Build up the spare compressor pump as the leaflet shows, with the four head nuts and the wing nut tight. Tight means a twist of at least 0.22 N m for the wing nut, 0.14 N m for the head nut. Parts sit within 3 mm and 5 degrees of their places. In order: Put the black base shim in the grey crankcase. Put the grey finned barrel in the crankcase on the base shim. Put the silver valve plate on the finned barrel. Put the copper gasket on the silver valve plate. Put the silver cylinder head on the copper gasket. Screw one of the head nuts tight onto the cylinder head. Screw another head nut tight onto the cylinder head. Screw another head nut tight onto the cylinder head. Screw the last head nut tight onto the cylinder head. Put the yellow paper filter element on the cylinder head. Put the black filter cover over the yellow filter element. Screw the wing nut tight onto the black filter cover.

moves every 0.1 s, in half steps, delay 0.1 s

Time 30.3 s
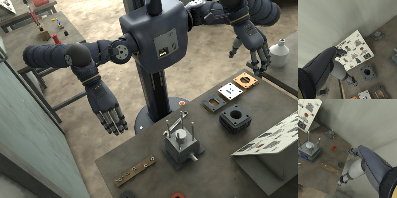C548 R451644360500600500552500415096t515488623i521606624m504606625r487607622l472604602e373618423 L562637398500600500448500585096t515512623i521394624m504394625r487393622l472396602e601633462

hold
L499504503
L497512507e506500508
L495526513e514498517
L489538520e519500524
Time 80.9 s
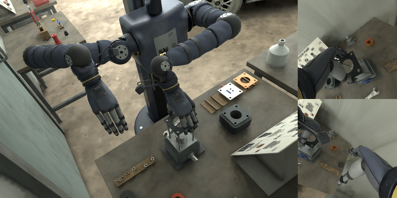C548 R451644360500600500552500415096t515488623i521606624m504606625r487607622l472604602e373618422 L502673369497600501446497584081t515504624i521406625m504409625r487405621l473412609e556624437

L501506502
L500506500
L500504500
L500504500
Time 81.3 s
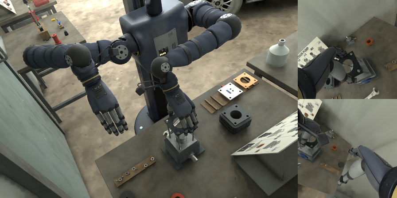C548 R451644360500600500552500415096t515488623i521606624m504606625r487607622l472604602e373618422 L502675369497600501446497584081t515504624i521406625m504409625r487405621l473412609e556624437

L501504502
hold
hold
L500500500
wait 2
L500502500
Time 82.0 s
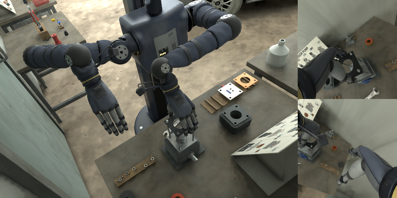C548 R451644360500600500552500415096t515488623i521606624m504606625r487607622l472604602e373618422 L502676369497600501446497584081t515504624i521406625m504409625r487405621l473412609e556625437

L500506500
L500510500
L501512502
L501512502
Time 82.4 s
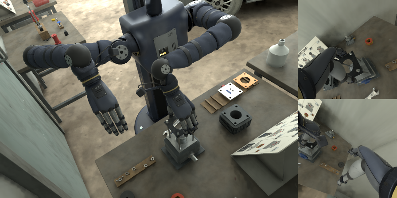C548 R451644360500600500552500415096t515488623i521606624m504606625r487607622l472604602e373618422 L502677369497600501446497584081t515504624i521406625m504409625r487405621l473412609e556626436

L500510500
L498510501
L497512499
L499512498e501520494
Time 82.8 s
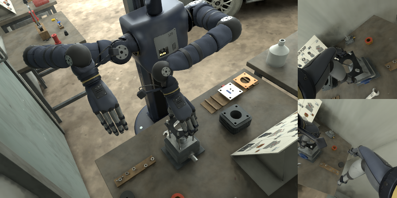C548 R451644360500600500552500415096t515488623i521606624m504606625r487607622l472604602e373618422 L502679369497600501446497584081t515504624i521406625m504409625r487405621l473411609e557627436

L500512500
L500512500e502520496
L498512501
L498512501
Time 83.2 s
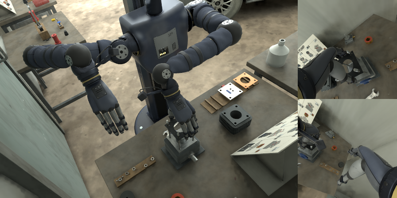C548 R451644360500600500552500415096t515488623i521606624m504606625r487607622l472604602e373618422 L502682369497600501446497584081t515504624i521406625m504409625r487405621l472411609e557631435

L500512500
L498512501
L498512501
L498510501
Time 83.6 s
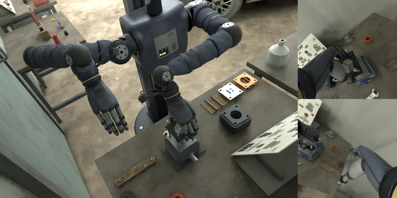C548 R451644360500600500552500415096t515488623i521606624m504606625r487607622l472604602e373618422 L502685369497600501446497584081t515504624i521406625m504409625r487405621l472411609e558633435

L498510501t500496501i499503501m500501500r500501500l502499499
L499508498
L499504498
L498498501
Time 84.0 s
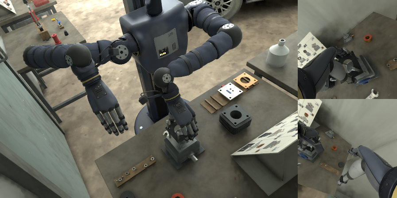C548 R451644360500600500552500415096t515488623i521606624m504606625r487607622l472604602e373618422 L502687369497600501446497584082t515505624i521406626m504409625r487406621l473413610e558634435

L498498501
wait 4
Lt499496501i500502500
Lt500498500i500501500m500501500l501499500
Lt500501500i500499500m500499500r500499500l500499500
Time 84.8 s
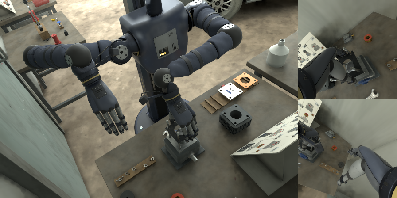C548 R451644360500600500552500415096t515488623i521606624m504606625r487607622l472604602e373618422 L502687369497600501446497584082t515505625i521406626m504409625r487406621l473413610e558634435

Lt500502500i500498500m500498500r500498500l500498499
Lt500503500i500497500m500496500r500496500l500497499
L500500500t500504499i500496500m500495500r500495500l501496498
Lt500505499i500494500m500487500r500490500l499483493
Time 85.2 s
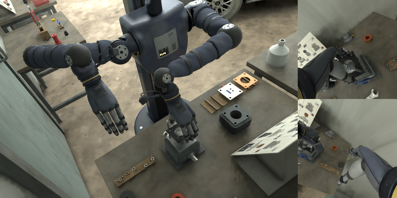C548 R451644360500600500552500415096t515488623i521606624m504606625r487607622l472604602e373618422 L502687369497600501446497584088t515508624i521403626m504406625r487402621l472412610e558634435

Li500493499l499482492
Li500495499m500492500l501485493
Ll501494496
Li500498499l501499499
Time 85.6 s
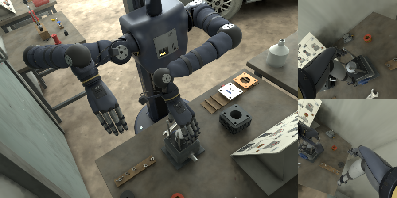C548 R451644360500600500552500415096t515488623i521606624m504606625r487607622l472604602e373618422 L502687369497600501446497584096t515512623i521396625m504394625r487394621l472396602e558634435

hold
Ll499498499
hold
Ll499498499
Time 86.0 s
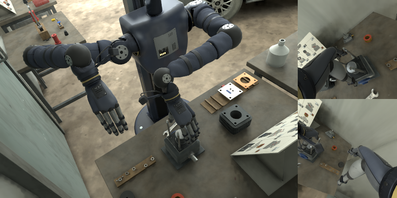C548 R451644360500600500552500415096t515488623i521606624m504606625r487607622l472604602e373618422 L502687369497600501446497584096t515512623i521398625m504394626r487394621l472397603e558634435

hold
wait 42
L500490500
L500480500
L501468502
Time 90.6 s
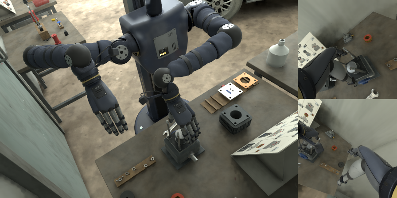C548 R451644360500600500552500415096t515488623i521606624m504606625r487607622l472604602e373618422 L502686369497600501446497584096t515512623i521398625m504394626r487394621l472396602e558633435

L501458502
L501446502
L501438504
L505440507
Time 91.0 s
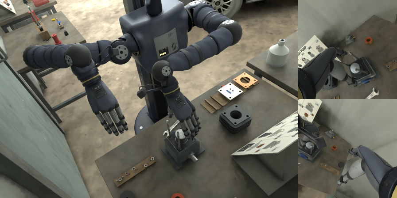C548 R451644360500600500552500415096t515488623i521606624m504606625r487607622l472604602e373618422 L502677369497600501446497584096t515512623i521398625m504394626r487394621l472396602e557629436

L512446506e505466511
L525462512e520460518
L541478520499500498500e538462523
L553490527499502498500
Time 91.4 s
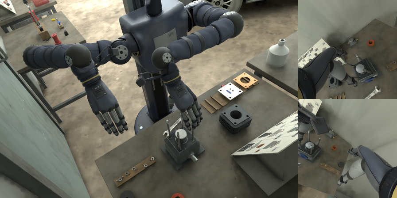C548 R451644360500600500552500415096t515488623i521606624m504606625r487607622l472604602e373618422 L505666371497600501446498584096t515512623i521398625m504394626r487394621l472396602e559622438

L555494527499502498500
L550498523501502497500e548492523
L543496519
L530496516
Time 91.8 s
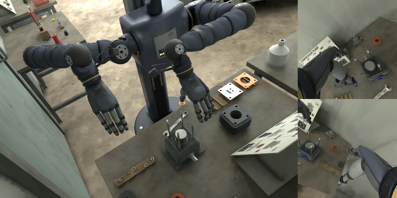C548 R451644360500600500552500415096t515488623i521606624m504606625r487607622l472604602e373618422 L516664376499600500447499585096t515512623i521398625m504394626r487394621l472396602e571619443

L521498510
L511500505
L504500502
L500500500499500498500
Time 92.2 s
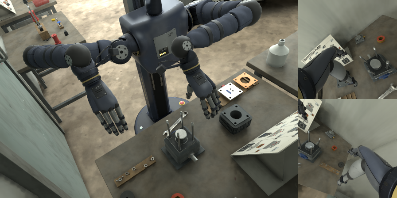C548 R451644360500600500552500415096t515488623i521606624m504606625r487607622l472604602e373618422 L521664379499600500447499585096t515512623i521398625m504394626r487394621l472396602e575618446

hold
hold
hold
hold
hold
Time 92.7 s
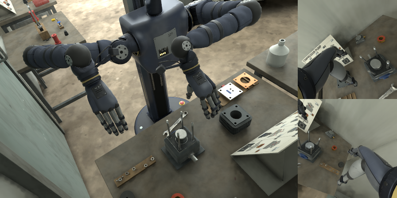C548 R451644360500600500552500415096t515488623i521606624m504606625r487607622l472604602e373618422 L521664379500600500447500585096t515512623i521398625m504394626r487394621l472396602e575618446

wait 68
Lt500503499i500492497m500498499r500499500
Lt499511495i500484493m500492495r500495498l500498499
Lt499517490i501476486m500485490r500490495l499493495
Lt503519487i500479485m500485489r500482488l498485488
Lt503513489i500485488m500485489r500482486l498484485
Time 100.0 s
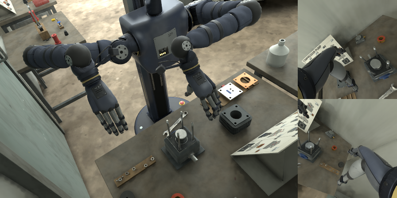C548 R451644360500600500552500415096t515488623i521606624m504606625r487607622l472604602e373618422 L521664379500600500447500585096t514527616i521381618m504382618r487386618l471392600e575618446

Lt500507493i500492491m500490492l499489489
Lt500503497i500497496r500494494
Lt497501499l499496496
L501500502t499496503i500507506m500505504r500504504l501505505
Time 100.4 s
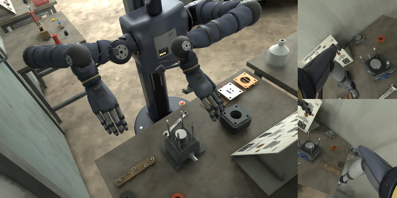C548 R451644360500600500552500415096t515488623i521606624m504606625r487607622l472604602e373618422 L521664379500600500447500585096t516537607i521370607m504370609r487370605l471380589e575618446

L508502504t499489509i500513511m500512510r500511510
L517506507t501488508i500513510m500512509r500512509
L530512516500502500500t500490507r500506504l501504504
L543516524t500493504i500505503m500505504r500505503
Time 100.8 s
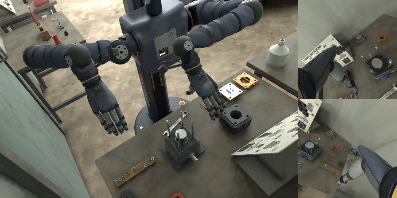C548 R451644360500600500552500415096t515488623i521606624m504606625r487607622l472604602e373618422 L524665380500600500448500585096t515526615i521383618m504381618r487381614l472385594e577619447

L555518527t500502500i500504502m499500500
L563520532501502502500t500507495i500501500m500502501r500502502e557510541
L565522530t500502499r500501501
L565522530500502500500t500497501
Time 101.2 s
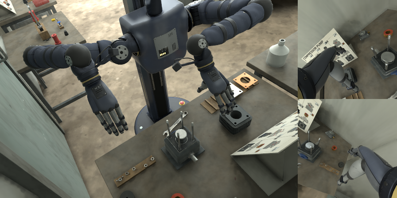C548 R451644360500600500552500415096t515488623i521606624m504606625r487607622l472604602e373619422 L536669386500600500449500586096t515527615i521386619m504384619r487384616l472388596e588621453

L565524530t500497502
L563528532500502500500t500496502i500499500m500499500
L558532528t500496502i500502501m500501501e546518546
L553538524502502499500t500499500i500501500m500500501
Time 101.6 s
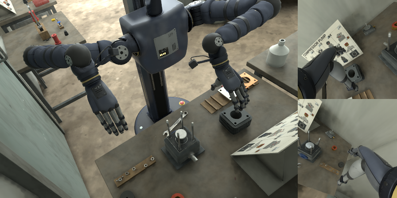C548 R451644360500600500552500415096t515488623i521606624m504606625r487607622l472604602e373619422 L550675393500600500450500587096t515522618i521385619m504385620r487384617l472388596e600626464

L541550518502502499500t500499500
L532560512500502500500i500499500
L527568508
L523570506500502500500e515534514
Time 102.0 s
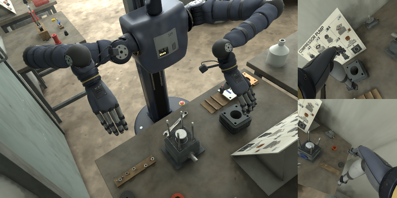C548 R451644360500600500552500415096t515488623i521606624m504606625r487607622l472604602e373618422 L559686396500600500451500587096t515520618i521386619m504385621r487384617l472388596e608632471

L519562506t500501500
L517550507
L512536506
L506522505
